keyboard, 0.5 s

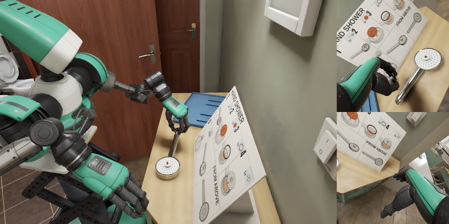R -144 420 306, 0 100 0, 97 0 -26, 96, tips 15 -12 123, 21 106 124, 4 106 125, -13 107 122, -28 104 102. L -4 514 679, 0 100 0, -82 0 58, 19, tips 15 -29 124, 24 -61 125, 6 -66 125, -10 -43 56, -22 -42 51. Base. Camera 611, -4 53 85, 100 8 0

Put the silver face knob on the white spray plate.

L> a34 f8 s95 e5 x15
